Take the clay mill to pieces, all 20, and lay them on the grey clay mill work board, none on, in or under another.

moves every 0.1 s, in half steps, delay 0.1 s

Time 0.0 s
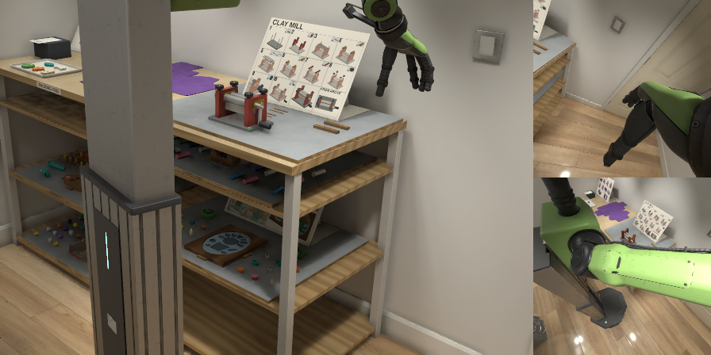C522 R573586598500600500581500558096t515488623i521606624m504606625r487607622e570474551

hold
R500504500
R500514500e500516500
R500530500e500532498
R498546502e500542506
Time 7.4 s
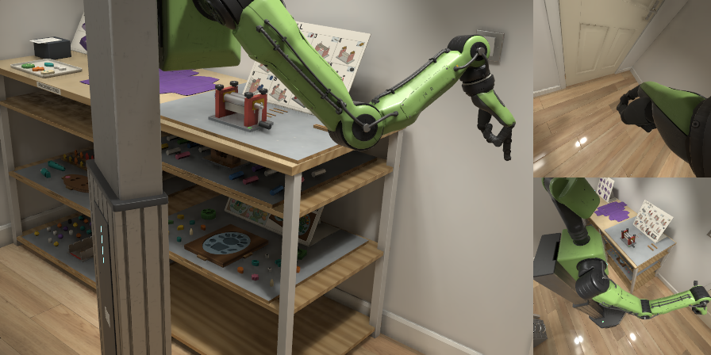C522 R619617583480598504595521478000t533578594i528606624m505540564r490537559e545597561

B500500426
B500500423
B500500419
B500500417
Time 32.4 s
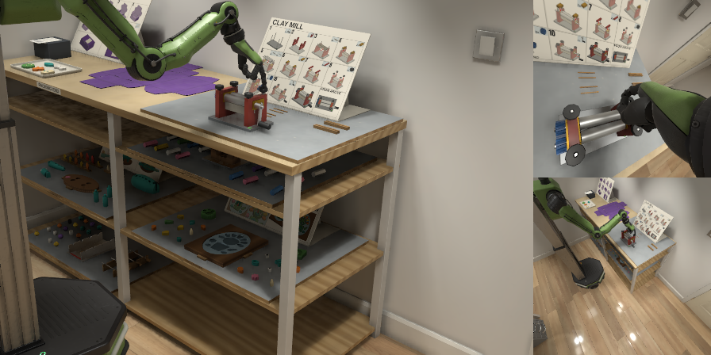C522 R487625746480598498598520509000t533578594i531613620m505540564r490537559e420601700

R487502481500510502500i499497501
R497500476500514500500i499498501
R507500474500514500500i496501500
R517500479500514500500i498502499
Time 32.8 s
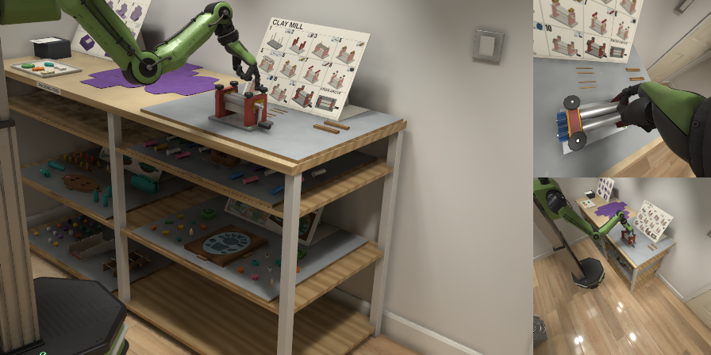C522 R483625742479598500598521503000t533578594i532606622m505540564r490537559e418604697

R524500489500512500500i498504499
R522500495i499505498
R512500499
Ri500503499
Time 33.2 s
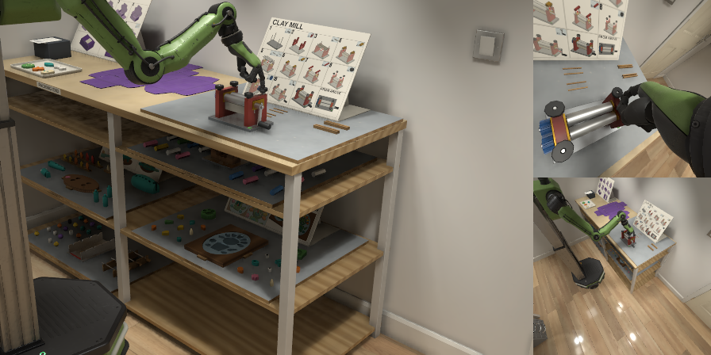C522 R487625739479598501598521496000t533578594i528608622m505540564r490537559e420602696

R500498500500500500500
hold
R500500500
Ri501499500
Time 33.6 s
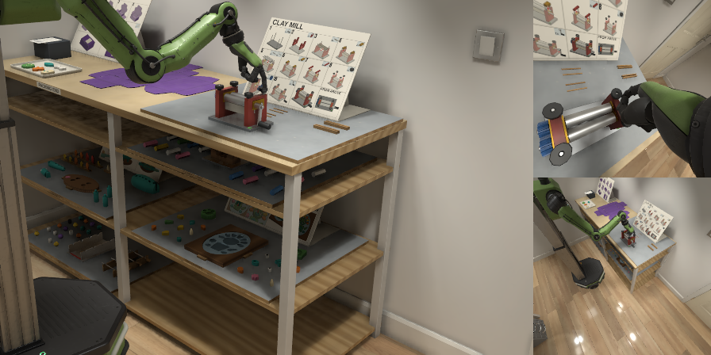C522 R487625739479598501598521495000t533578594i528611621m505540564r490537559e421602696

hold
R502500502
R510500508500498500500i500499501
R517500515500494500500
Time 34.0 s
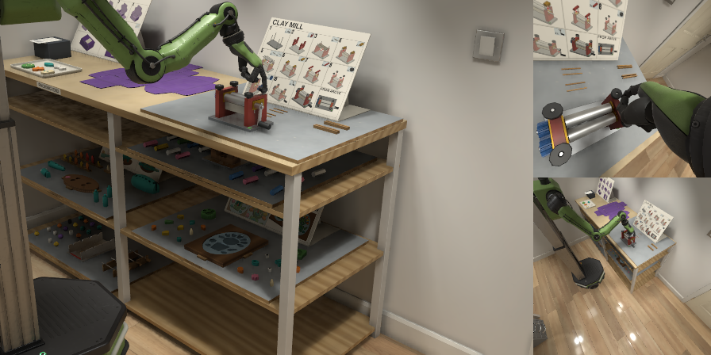C522 R488625739479598501598521495000t533578594i529610621m505540564r490537559e421602696

R515500521500490500500
R505500524500488500500
R495500526500488500500i502498501
R485500523500488500500
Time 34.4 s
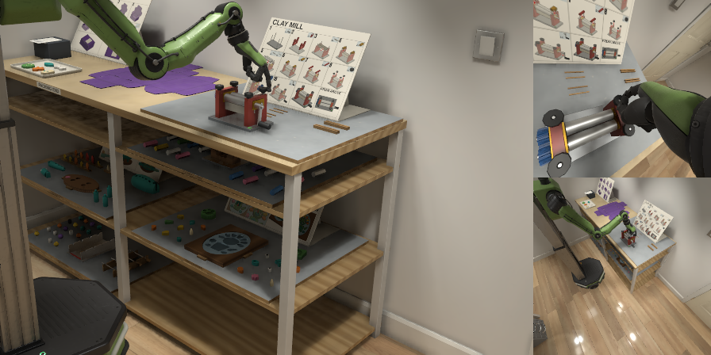C522 R491625742479598500598521501000t533578594i528613620m505540564r490537559e423600699

R477502515500490500500i501496502
R472502505500492500500
R472502495500498502500i499496501
R477500487500504502500i498496501
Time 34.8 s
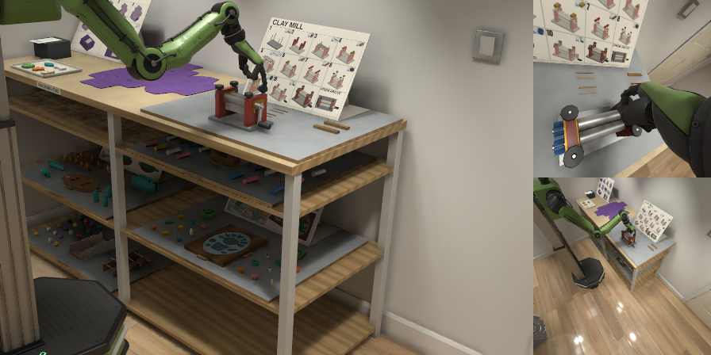C522 R487625746480598499598520508000t533578594i531613621m505540564r490537559e420601700

R485500479500508502500
R493500474500512500500i497498500
R505500474500514500500
R513500479500514500500i497502499
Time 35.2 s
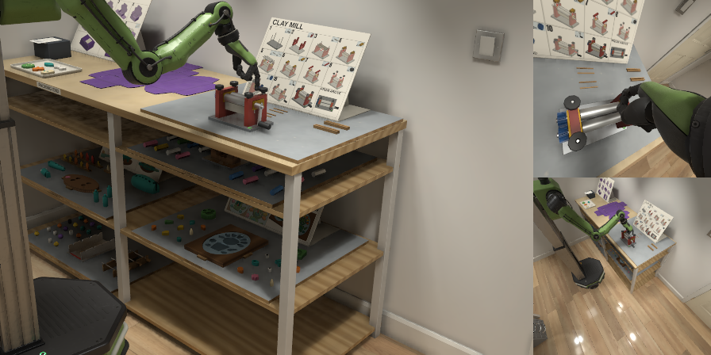C522 R483625742480598499598521504000t533578594i530605623m505540564r490537559e418603697

R521500487500512500500i498501499
R524500495i499502499
R524500505i501501500
R523498511500496500500i502504500
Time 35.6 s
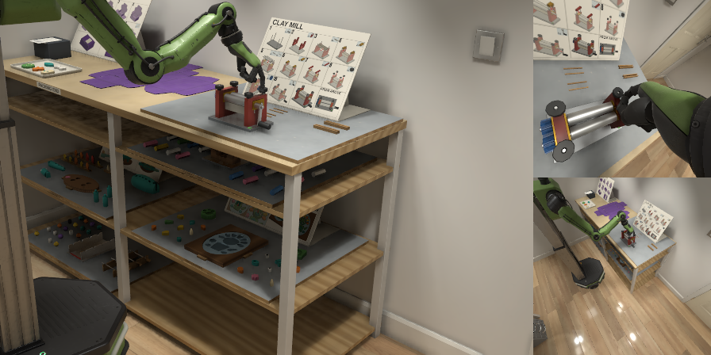C522 R487625739479598501598521496000t533578594i527606622m505540564r490537559e420602696

R515498519500492500500
R505500524500488500500i503501500
R495500526500486500500i503499500
R485502523500486500500
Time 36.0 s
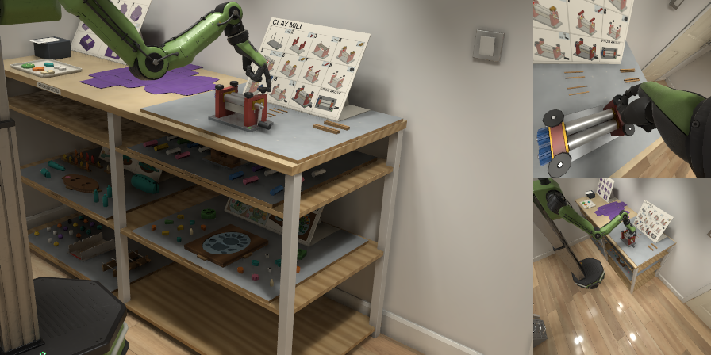C522 R491625742479598500598521500000t533578594i527613620m505540564r490537559e423600699

R477502515500490500500i501496502
R472502505500492500500i500495502
R472500495500498502500i498495502
R477500487500504502500
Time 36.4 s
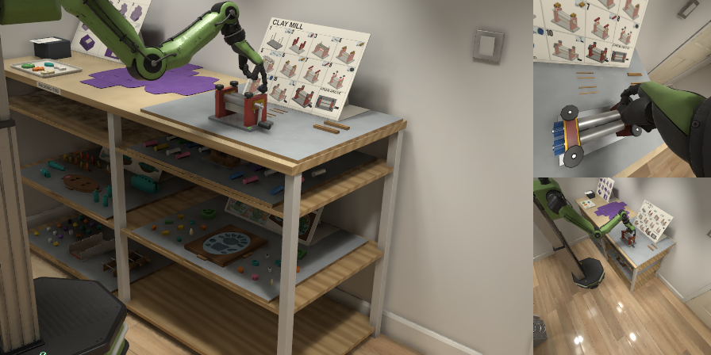C522 R487625746480598498598520508000t533578594i532612621m505540564r490537559e420601700

R485500481500508500500i497498501
R493502476500512500500
R505500476500514500500
R513500477500514500500i498502499
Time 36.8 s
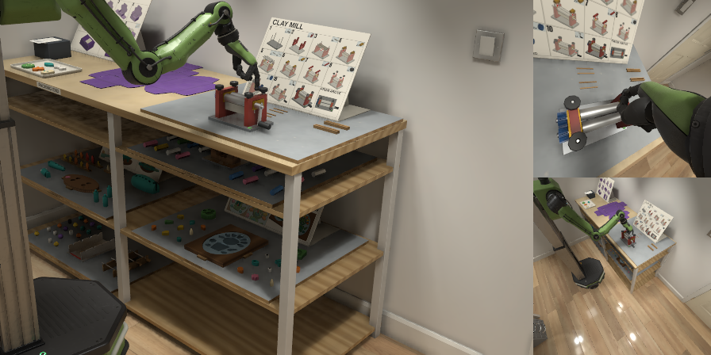C522 R483625742480598500598520504000t533578594i529606623m505540564r490537559e418603697

R521500487500510500500
R526498495500508502500i499504499
R524488497500508502500i501503499
R516480491500508500500i502504499
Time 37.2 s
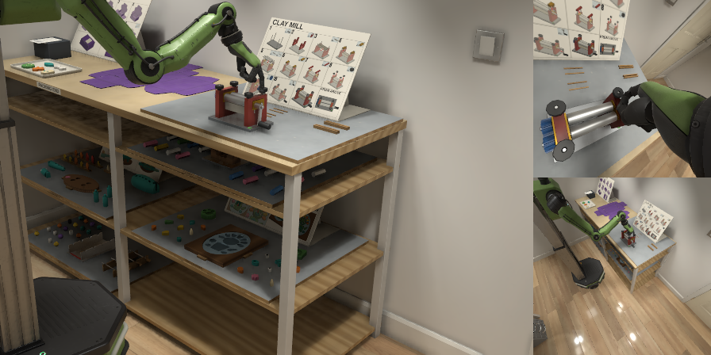C522 R487625739479598501598521496000t533578594i527607622m505540564r490537559e421602696

R491472482500510498500i501501499
R471472475500512500500i501500500
R463484474500510500500
R471496481500508500500
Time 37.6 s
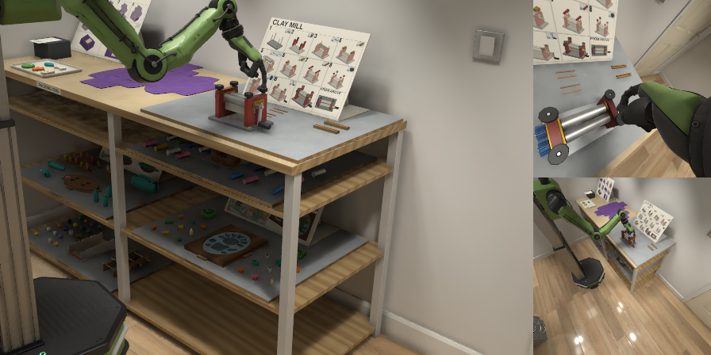C522 R486620736480598503597521489000t533578594i528610621m505540564r490537559e422601695

R486500491
R496500498
hold
hold
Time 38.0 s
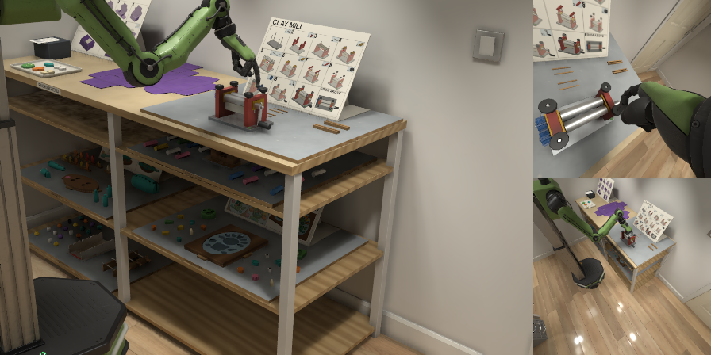C522 R482619734480598504597520485000t533578594i529610621m505540564r490537559e420603692

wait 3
R500500500
hold
hold
R498512498
R498526498
R498532498500498502500
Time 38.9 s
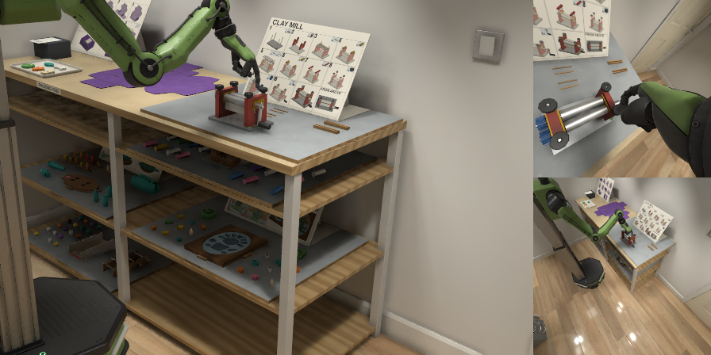C522 R482620734480598503597521485000t533578594i529610621m505540564r490537559e420603692

R498530500500496500500
R486518509500490500500
R473508515500484500500
R467500512500486500500
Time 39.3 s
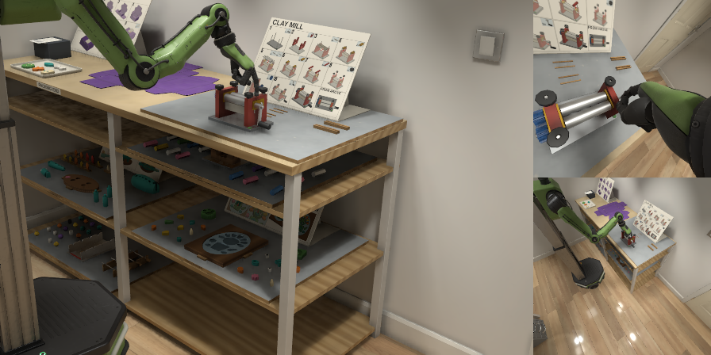C522 R481626734479598502597521489000t533578594i529610622m505540564r490537559e417605691

R464498502500492500500
R468500491
R471500485500504502500i497495502
R479500479500510502500i496495502
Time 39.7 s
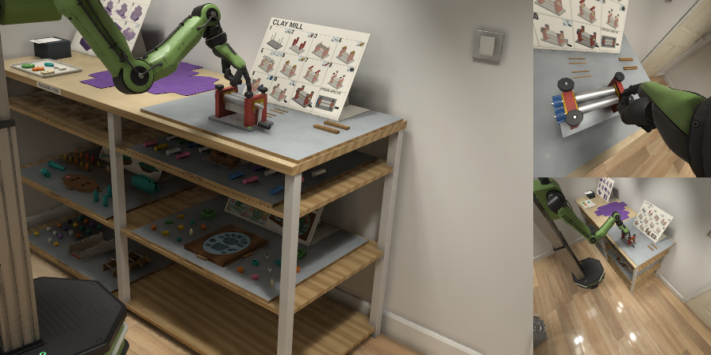C522 R474626735480598501598520496000t533578594i532614620m505540564r490537559e413608690

R489500474500514500500i495495502
R503500472498518500500i495497501
R515500475500518502500i496500500
R521500485500516500500i499502499
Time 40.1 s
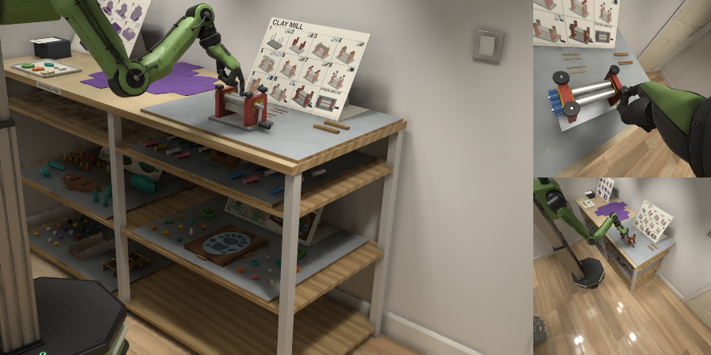C522 R472626731480598503597521488000t533578594i529606622m505540564r490537559e412609686

R524500495500510500500i500504499
R524498503i501503499
R522498509500498500500
R519498515500492500500i502502499
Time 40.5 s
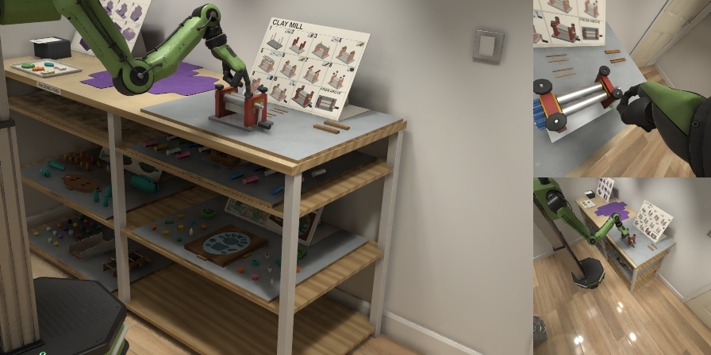C522 R476626729479598504596521480000t533578594i527608622m505540564r490537559e415607686

R511500524500486500500i503503499
R499500528500484498500
R487498527500482498500
R477498519500484500500i504496502
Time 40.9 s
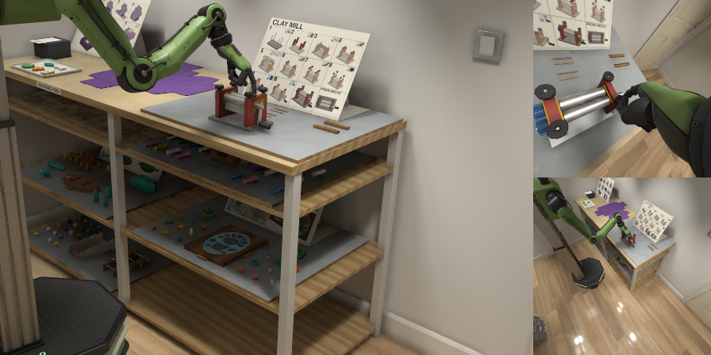C522 R479626732479598502597521487000t533578594i526615619m505540564r490537559e416606689

R470500511500488500500i504493503
R468500501i502489505
R470500491500500500500i499488505
R477502481500508502500i498490504
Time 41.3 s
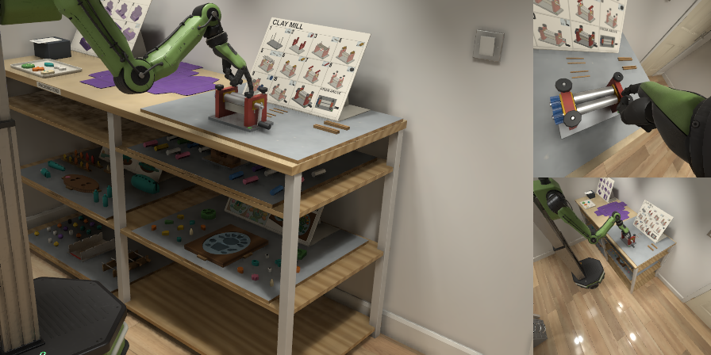C522 R475625735480598501598520495000t533578594i534617618m505540564r490537559e413608690

R487502475500514502500i496493503
R499502474500516502500i494496502
R511502475500518500500i493500500
R519502483500516500500i497500500
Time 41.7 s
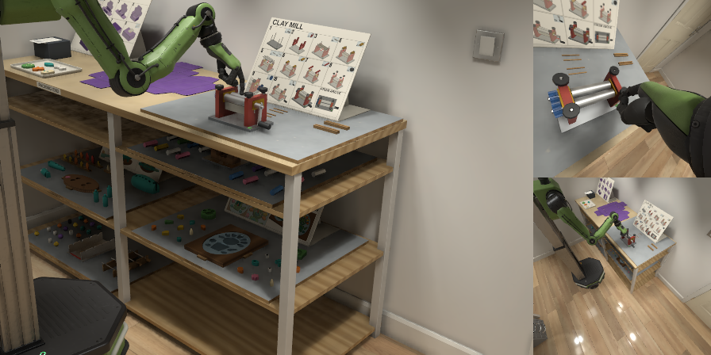C522 R472625731480598503597521488000t533578594i532605623m505540564r490537559e412609687

R524500493500510500500i498504498
R524498503i500505498
R523498511500498500500
R517498517500492500500i502504499
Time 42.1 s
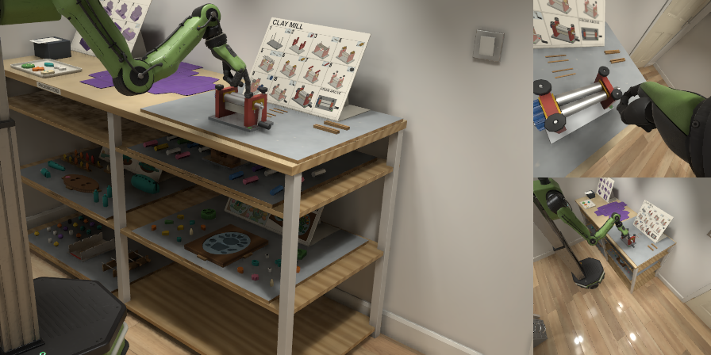C522 R476626729480598504596521480000t533578594i527605623m505540564r490537559e415607686

R511500524500486500500i503504499
R501500526500482500500i504503499
R487500527500482500500i504501500
R477498523502484500500i504497501
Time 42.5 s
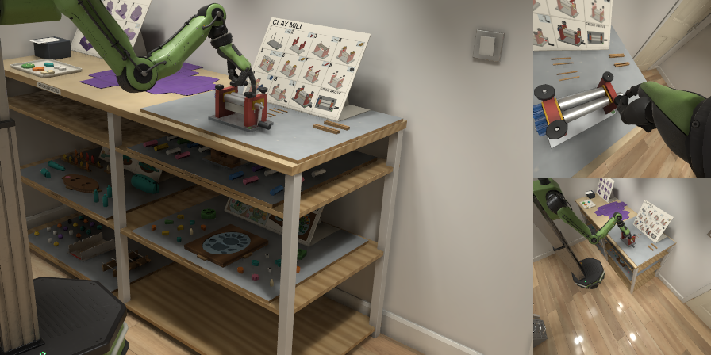C522 R479626732479598502597521487000t533578594i526614620m505540564r490537559e416606689

R469498513502488500500i505496502
R468500499500494500500i503490504
R469500489500500500500i500489505
R477502481500508500500i498488505
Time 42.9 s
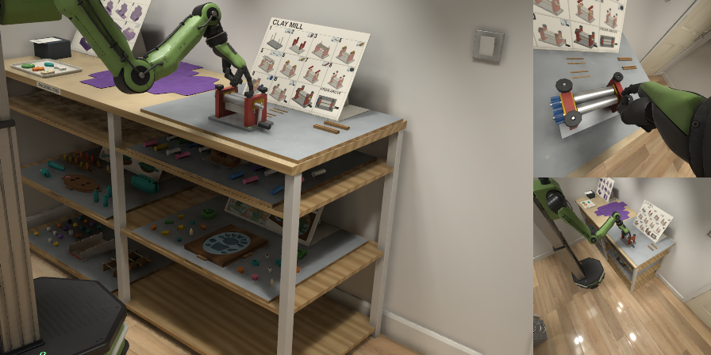C522 R475625735479598501598521495000t533578594i534618617m505540564r490537559e413608690

R487502477500512502500i495493503
R499502474498516502500i493495502
R511504473498518502500i492498501
R521502481500516502500i495501500
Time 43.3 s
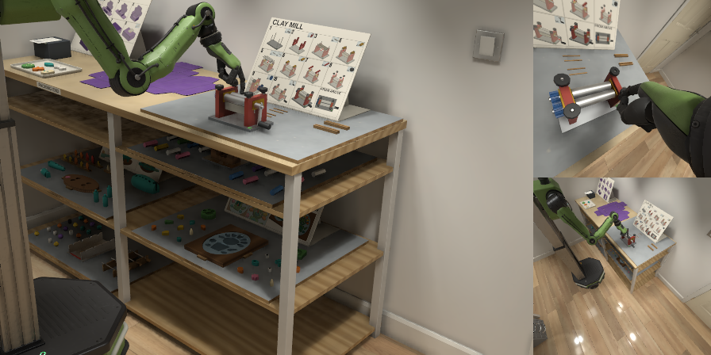C522 R472625732480598502597520489000t533578594i532605623m505540564r490537559e412609687

R524500493500512500500
R514500499500506500500i500504499
Ri501504499
Ri502504499
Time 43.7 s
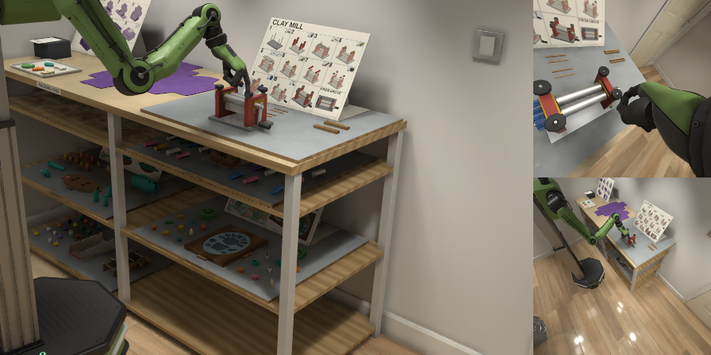C522 R476625729479598504596521480000t533578594i527606623m505540564r490537559e414607686

Ri502504498
R502500500
R510500506500498500500
R517500511500496500500i501502499
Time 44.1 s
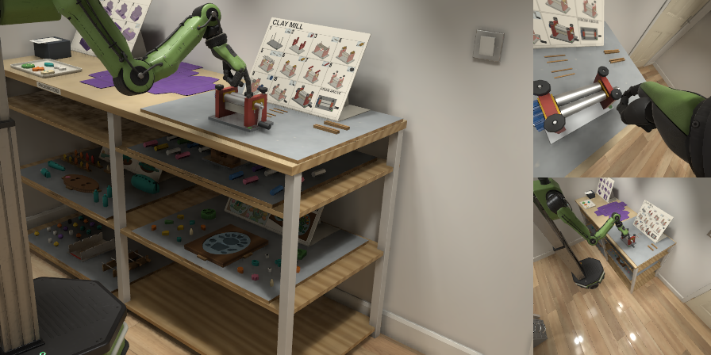C522 R476625729479598504596521480000t533578594i529610621m505540564r490537559e415607686

R515500519500490500500i501501500
R509500524500486500500
R499500524500484500500
R487500525500484500500i503496501
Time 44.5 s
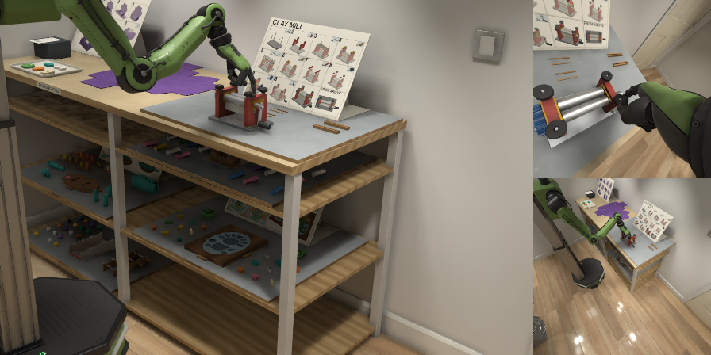C522 R479625731479598503597521485000t533578594i527614620m505540564r490537559e416606689

R477500519500486500500i503495502
R470500511500490500500i503494502
R468500499i501493503
R469500489500500500500i498493503
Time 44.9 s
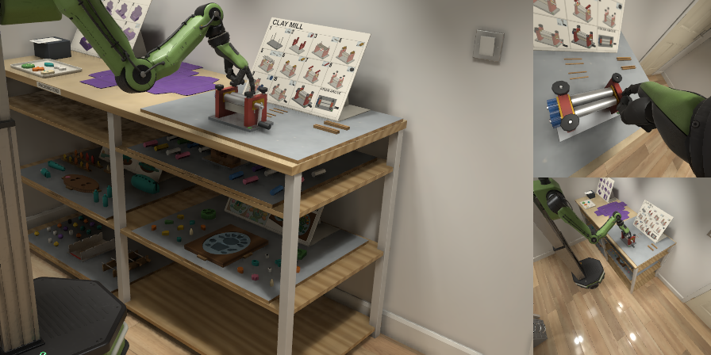C522 R476625735479598501598521494000t533578594i532617618m505540564r490537559e414607691

R477500481500508500500i498492503
R487500475500514500500i496490504
R501502472498518502500
R511502473498518502500i494496502
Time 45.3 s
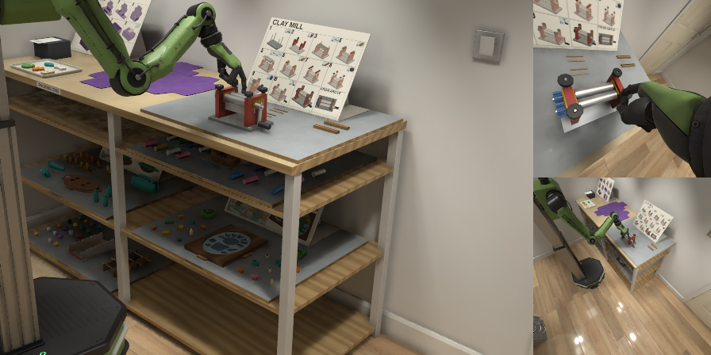C522 R472625733480598502598520491000t533578594i535607621m505540564r490537559e412609688

R519500485500514500500i497500500
R524500493500510500500i498505499
R524500503
R525498511500498500500i500506498
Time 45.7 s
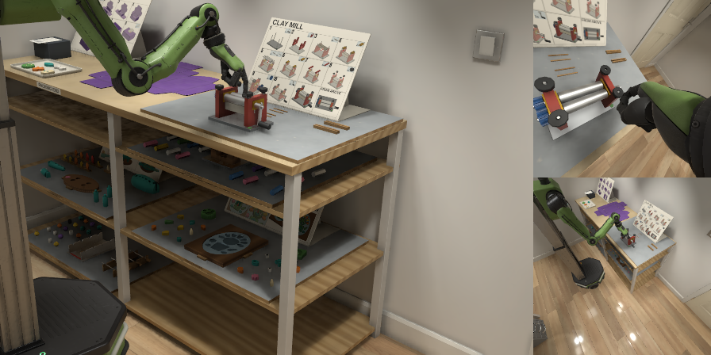C522 R475625729479598504596521481000t533578594i528604623m505540564r490537559e414607686

R519498517500490500500
R511500524500486498500i503505498
R499500528502484498500i503505498
R487498527500484500500
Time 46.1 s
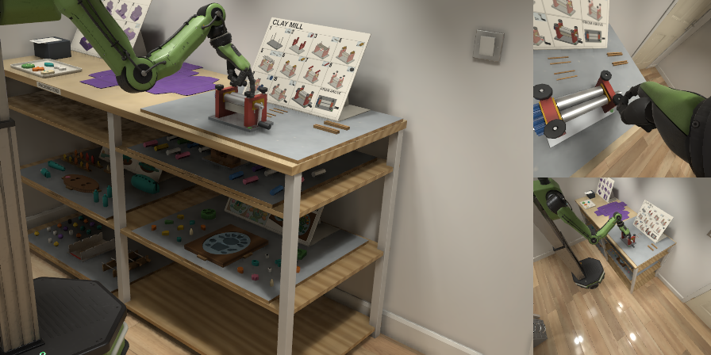C522 R479625731479598503596521485000t533578594i525611621m505540564r490537559e416606689

R477498519500484500500i504498501
R470498511500488500500i503493503
R468500501i504491504
R468500491500500500500i501490505
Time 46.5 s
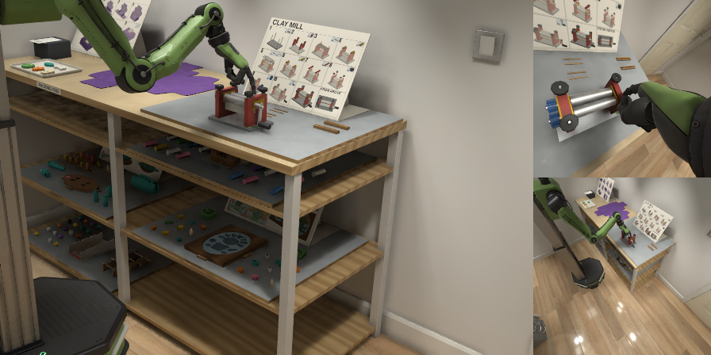C522 R476625735479598501598521494000t533578594i530620617m505540564r490537559e414607690

R475500481500508500500i498489505
R485502475500512500500i495493504
R499502472498516502500i493493503
R511504471498518502500i491496502
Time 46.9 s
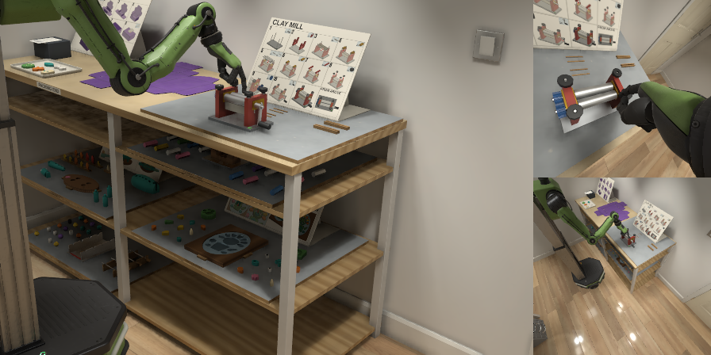C522 R472625733480598502598520492000t533578594i537608622m505540564r490537559e412609688

R521502481500518502500i494498501
R526500493500512500500i497502499
R524498503500504500500i500505498
R521498511500498500500i502506498
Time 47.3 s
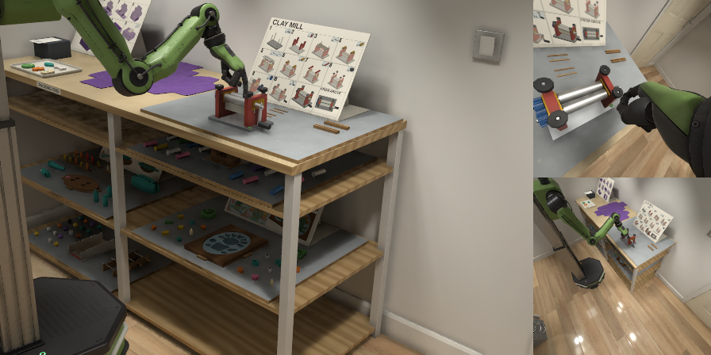C522 R475625729479598504596521481000t533578594i527604624m505540564r490537559e414607686

R515500515500492500500i503504499
R511500522500486500500i503504498
R501500528500482498500i504503498
R489498531502482498500
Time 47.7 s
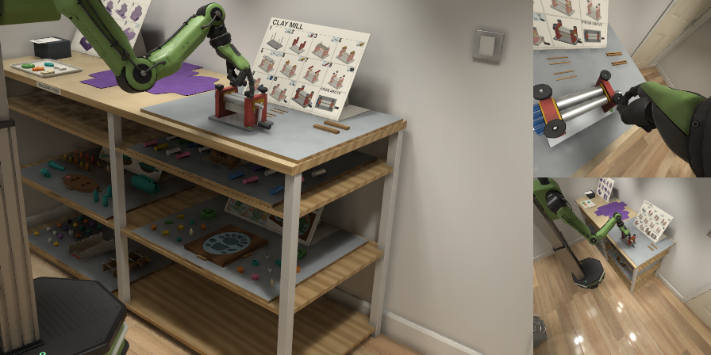C522 R479625731479598503596522484000t533578594i525611621m505540564r490537559e416606689

R475498523500484500500i504498501
R468498511500488500500i504493503
R468500497i503491504
R471500489500500500500i500490505
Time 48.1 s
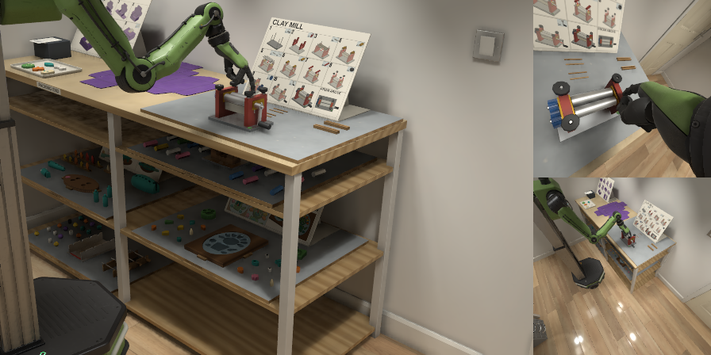C522 R476625735479598501598521494000t533578594i531618617m505540564r490537559e414607691

R477502481500508502500i498490504
R487502477500514502500
R499502474500516502500i495495502
R509504474498518502500i494499501
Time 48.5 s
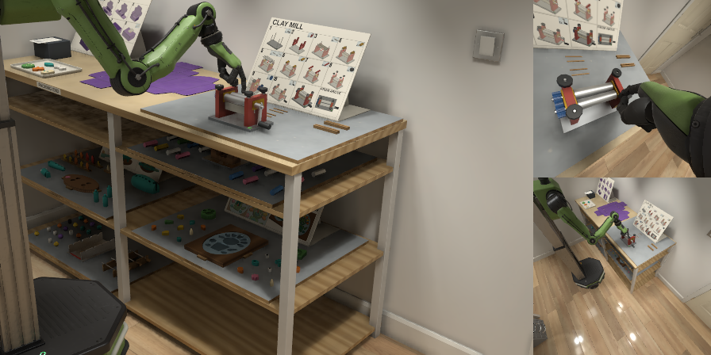C522 R472625733480598502597520491000t533578594i536606622m505540564r490537559e412609688

R519504479498516502500i494502500
R524502491500512500500i496502500
R516498499i496503499
R506498500i498504499
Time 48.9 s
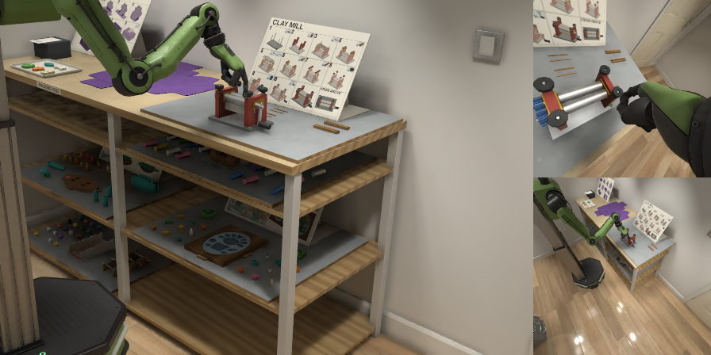C522 R475625729479598504596521481000t533578594i528604623m505540564r490537559e414607686

hold
Ri502504498
R500500500
R508502506500498500500i502502499
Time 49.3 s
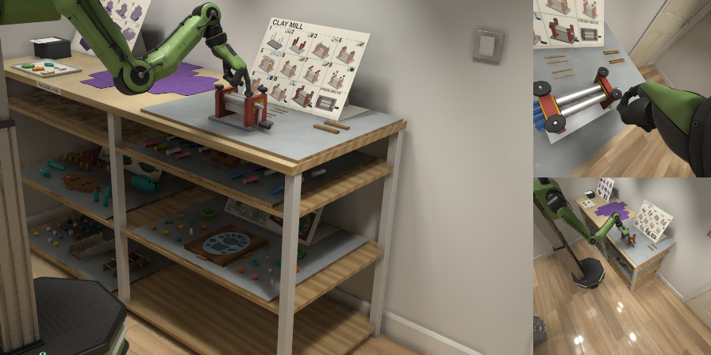C522 R476625729480598504596521480000t533578594i527608622m505540564r490537559e415607686

R517500511500496500500
R515500517500492500500i501500500
R509500524500486500500i502500500
R499500526500484500500
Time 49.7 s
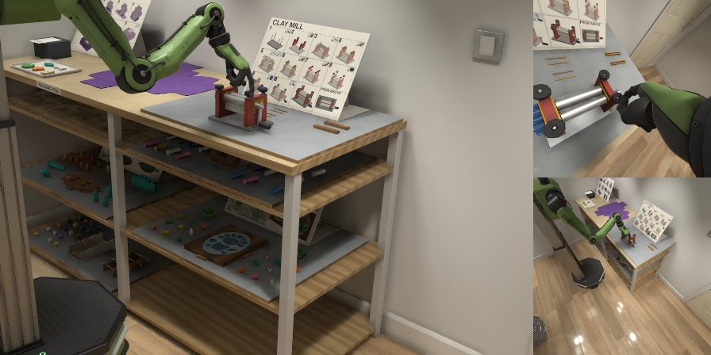C522 R478625730479598504596521482000t533578594i526610621m505540564r490537559e416606688

R487500527500484500500
R477500521500486500500i504496502
R470500509500488500500
R470500495i499494503
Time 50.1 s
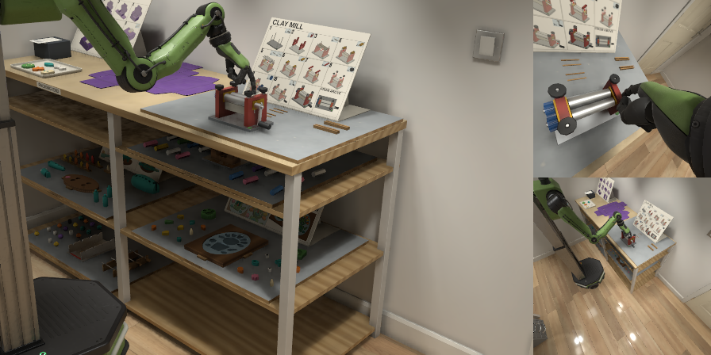C522 R477625735479598502598521492000t533578594i531615619m505540564r490537559e415607691

R473500487500502500500i498494503
R483502483500510502500
R491502478500514502500
R503500478500516500500i497499500
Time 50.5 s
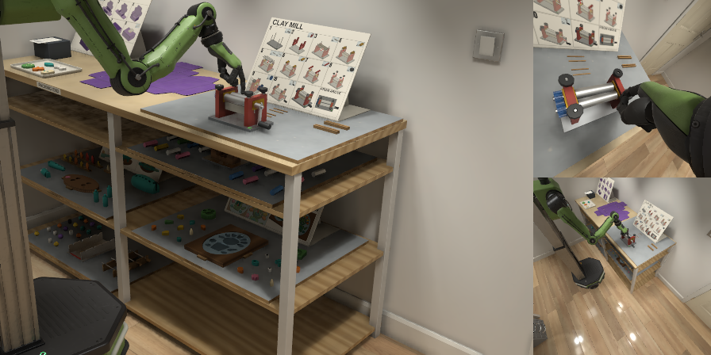C522 R472625733479598502598521493000t533578594i531606623m505540564r490537559e412609688

R511500481500516500500i497499500
R519500487500514500500i498504498
R524500495500510500500i500505498
R524500503500504500500
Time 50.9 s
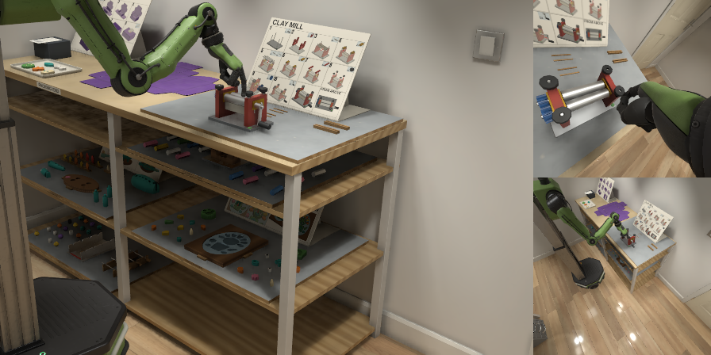C522 R474625729480598504596521482000t533578594i528606623m505540564r490537559e413608686

R523500511500496500500i501502499
R517498517500490500500i502501499
R507498522500486500500i502500500
R497500524500484500500i502498501
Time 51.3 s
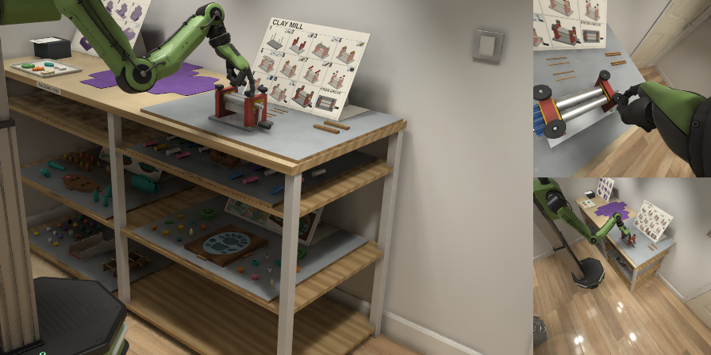C522 R479625731479598504596521483000t533578594i528612620m505540564r490537559e416606688

R487500521500484500500i502497501
R477500515500486500500i501495502
R470500507500490500500
R470502495i498495502
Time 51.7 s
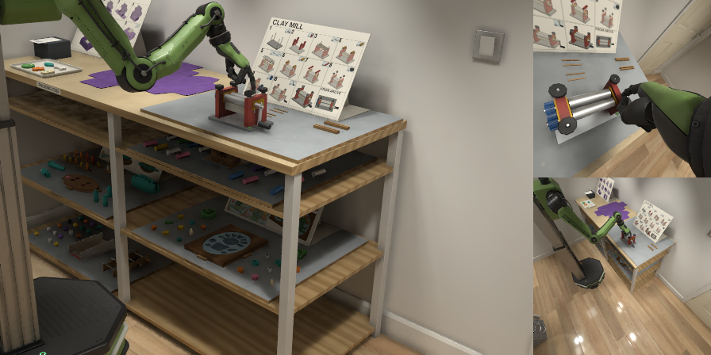C522 R477625735479598501598521493000t533578594i532615619m505540564r490537559e415607691

R473500487500502500500i497494502
R481502481500510502500i497496502
R491502476500514502500i497498501
R503500478500516500500i497501500
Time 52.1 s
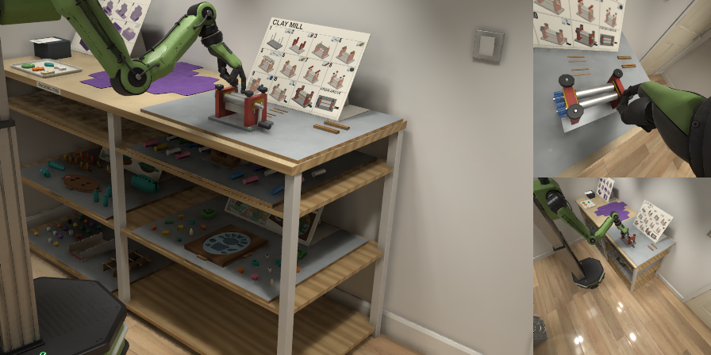C522 R472625733479598502598521493000t533578594i530606622m505540564r490537559e412609688

R511500481500516500500i498502499
R518500489500514500500i499504499
R524500495500510500500i500504499
R524498503500504500500i501503499
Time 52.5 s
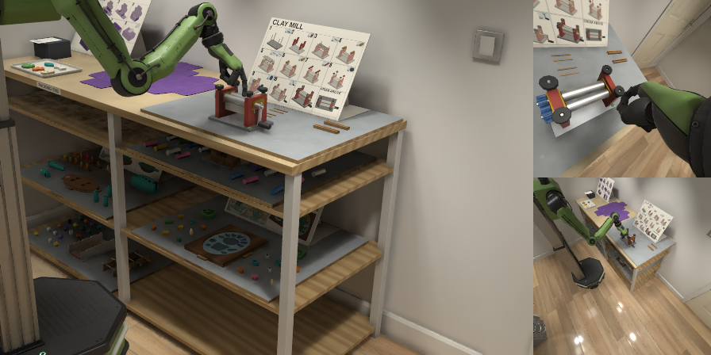C522 R474625729480598504596521482000t533578594i527607622m505540564r490537559e413608686

R522498509500496500500
R515500517500490500500i502501500
R507500522500486500500i502499500
R497500522500484500500
